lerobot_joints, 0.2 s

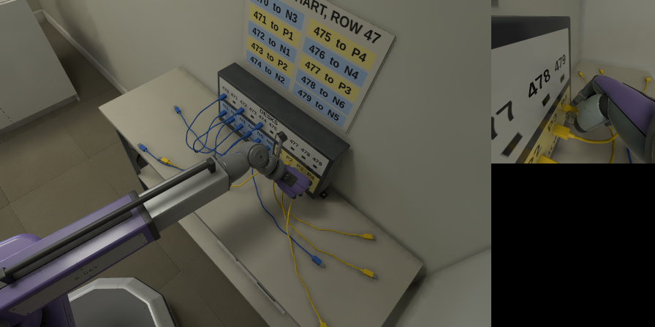R joints -5 89 181 -40 -55 108, 862 -19 83, 58 13 -80, 23 -97 1, 0, tips 14 40 121, 15 64 122, 7 33 70, -8 29 64, -17 31 56. Torso joints 542. Base. Camera 420 -312 873, 33 46 -82, 85 -52 5
{"j1.pos": -5.1, "j2.pos": 89.2, "j3.pos": 180.9, "j4.pos": -40.2, "j5.pos": -55.2, "j6.pos": 107.6, "grip.pos": 0, "thumb_x.pos": 14.3, "thumb_y.pos": 40.2, "thumb_z.pos": 120.8, "index_x.pos": 15.5, "index_y.pos": 63.5, "index_z.pos": 122.4, "middle_x.pos": 6.8, "middle_y.pos": 32.7, "middle_z.pos": 70.0, "ring_x.pos": -7.9, "ring_y.pos": 28.5, "ring_z.pos": 64.2, "little_x.pos": -17.0, "little_y.pos": 30.7, "little_z.pos": 56.5, "t1.pos": 542.0, "forward.pos": 0.0, "left.pos": 0.0, "turn_left.pos": 0.0}

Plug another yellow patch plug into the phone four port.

{"j1.pos": -5.4, "j2.pos": 89.1, "j3.pos": 187.9, "j4.pos": -40.0, "j5.pos": -54.7, "j6.pos": 107.7, "grip.pos": 0, "thumb_x.pos": 20.6, "thumb_y.pos": 69.1, "thumb_z.pos": 104.5, "index_x.pos": 22.7, "index_y.pos": 28.0, "index_z.pos": 107.2, "middle_x.pos": 6.8, "middle_y.pos": 32.3, "middle_z.pos": 69.9, "ring_x.pos": -8.2, "ring_y.pos": 28.5, "ring_z.pos": 63.2, "little_x.pos": -16.3, "little_y.pos": 30.9, "little_z.pos": 56.9, "t1.pos": 541.9, "forward.pos": 0.1, "left.pos": 0.0, "turn_left.pos": 0.0}
